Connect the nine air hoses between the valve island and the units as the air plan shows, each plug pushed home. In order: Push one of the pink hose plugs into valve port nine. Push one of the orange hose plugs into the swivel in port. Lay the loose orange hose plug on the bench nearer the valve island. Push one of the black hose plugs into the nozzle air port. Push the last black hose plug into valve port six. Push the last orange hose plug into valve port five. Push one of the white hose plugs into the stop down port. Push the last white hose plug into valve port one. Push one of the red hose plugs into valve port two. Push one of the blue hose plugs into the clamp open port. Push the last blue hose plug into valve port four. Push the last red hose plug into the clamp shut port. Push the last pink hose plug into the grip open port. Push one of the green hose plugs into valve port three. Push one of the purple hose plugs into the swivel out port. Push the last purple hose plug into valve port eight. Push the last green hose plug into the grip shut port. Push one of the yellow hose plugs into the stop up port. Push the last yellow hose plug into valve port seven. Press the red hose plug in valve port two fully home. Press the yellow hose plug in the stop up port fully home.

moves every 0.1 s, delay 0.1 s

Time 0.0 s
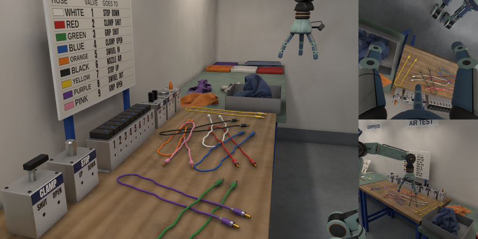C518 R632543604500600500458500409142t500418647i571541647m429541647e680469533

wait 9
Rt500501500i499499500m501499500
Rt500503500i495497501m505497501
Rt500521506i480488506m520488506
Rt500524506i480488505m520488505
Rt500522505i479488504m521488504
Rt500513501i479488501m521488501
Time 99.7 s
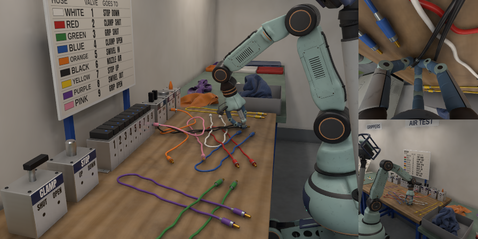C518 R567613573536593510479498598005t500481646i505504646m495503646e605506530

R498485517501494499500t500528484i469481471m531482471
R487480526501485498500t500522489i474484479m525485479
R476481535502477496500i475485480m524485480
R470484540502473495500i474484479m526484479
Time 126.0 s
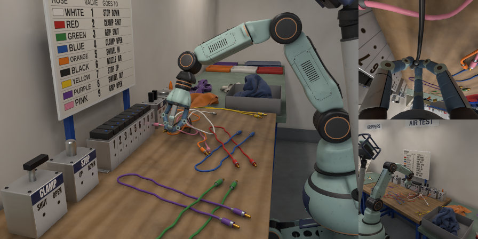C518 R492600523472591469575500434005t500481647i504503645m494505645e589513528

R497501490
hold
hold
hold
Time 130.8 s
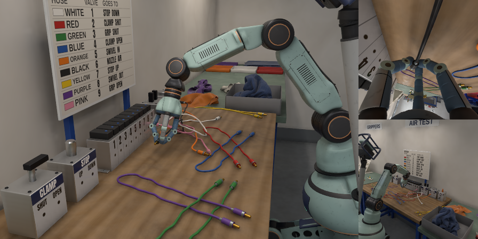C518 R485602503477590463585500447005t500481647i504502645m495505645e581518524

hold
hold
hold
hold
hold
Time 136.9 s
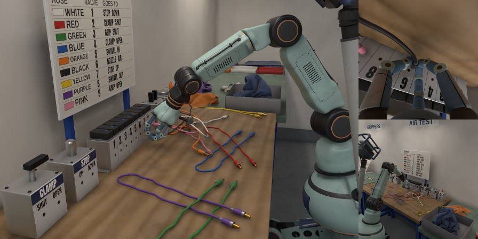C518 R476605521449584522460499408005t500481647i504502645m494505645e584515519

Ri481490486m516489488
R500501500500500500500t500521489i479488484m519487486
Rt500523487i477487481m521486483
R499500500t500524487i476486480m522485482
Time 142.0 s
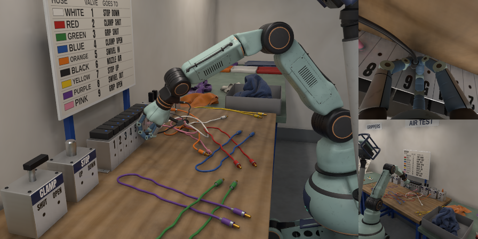C518 R467605524449582525454498411007t500480647i510496646m504502641e577520518

R490499502t500525487i469493479
R495499501i470493479m511489488
R497498501
R496498501t500523488i471493480
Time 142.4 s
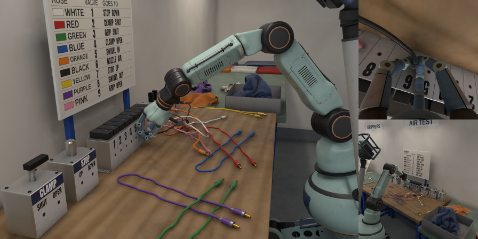C518 R467605524448582525454499411006t500481647i509496646m503503641e578520519

hold
Rm511489488
hold
R497498500i472493481m511489489
R500498499
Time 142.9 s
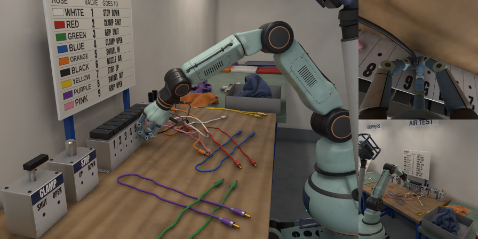C518 R467605524449582525454499411006t500482647i509496646m503503641e578520518

R501498498i472492480m512488488
R501497498i472492480
hold
hold
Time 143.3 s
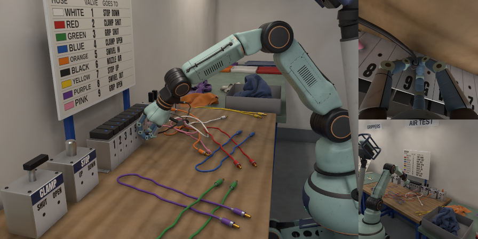C518 R467605524449582525454499411005t500482647i508497646m502504641e578519518

Rt500500498i493504497m491505507
Rt500486498i502509501m486509508
Rt500490496m482511509
Rt500489496m480510508
Rt500490500m479509507
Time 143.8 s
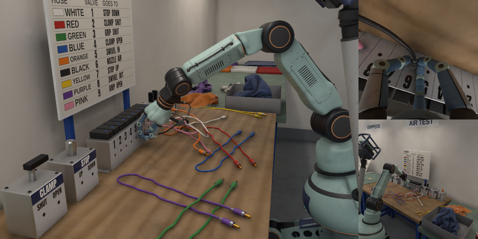C518 R468604523449582525454499411017t500471644i510504647m496509646e579519518

R498500501t500495503m480507506
Rt500499504m481505505
Rt500503502m482503504
Rm483501503
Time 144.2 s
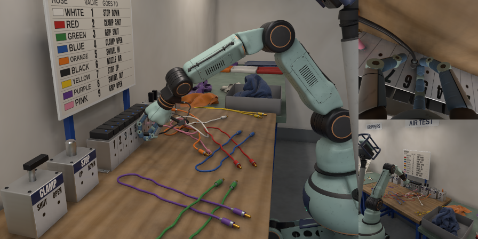C518 R468605523449582525455499411023t500465646i510506647m494510648e579519518

Rm484499502
Rm485499502
Rm485499503
Rm485500505
R501500500m486500506
R505500498m488500505
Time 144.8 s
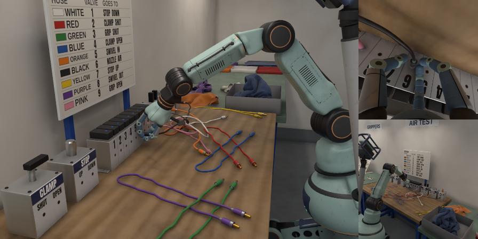C518 R468605523449582525455499411020t500467647i510506647m494507645e579519518

R506500498m491501505
R505500498m499503502
R503500499m508504499
Rm508500497
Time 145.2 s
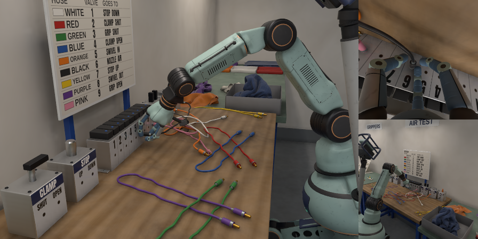C518 R471605522449582525454499411025t500467647i510506647m486509651e581518518

Rt500499500m505497497
Rm501495498
hold
hold
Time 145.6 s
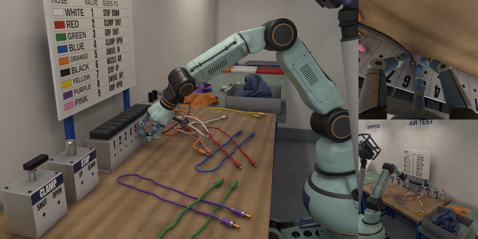C518 R471604522449582525454499411021t500466647i510506647m492506648e581518518

R503499500499495495500m500499499
R505499500497490491500
R505499500496488490500
R505499500496489491500
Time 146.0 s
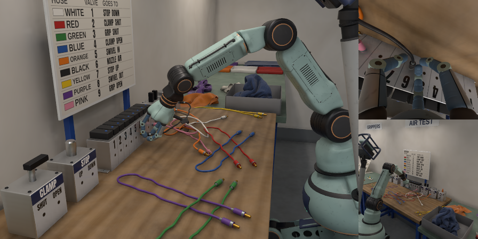C518 R472604522455587518463500407021t500466647i510506647m492505647e581518520

R503499499498493494500
hold
hold
hold
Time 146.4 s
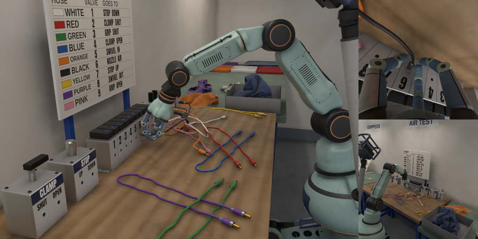C518 R474604522460591513471500404021t500466647i510506647m492505646e580518520

Rt500505500i498499500
R500500501
R500500502t500505500
R501500502t500505500
R501500502t500505500
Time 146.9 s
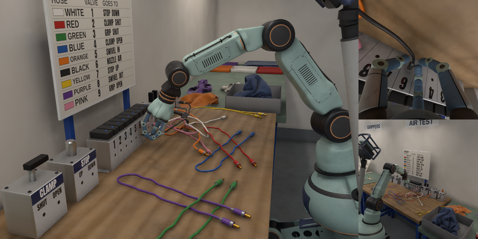C518 R474604522460591513471500404016t500471647i509505647m492505646e580518520

R501500502t500505500
R501500503t500505500
R501500503t500505500
Rt500505500
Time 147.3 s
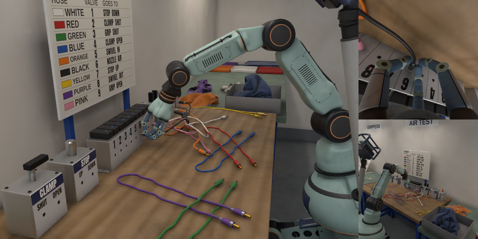C518 R474604523460591513471500404012t500478647i509505647m492506647e581518521

Rt500505500
Rt500505500
Rt500505500
Rt500506500
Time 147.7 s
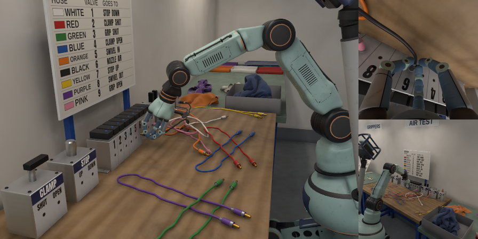C518 R474604523460591513471500404009t500483647i509505647m492507647e581518521

Rt500506500
Rt500503499i498499499m501497499
Rt500511494i487493493m512490493
Rt500518490i479488486m521485486
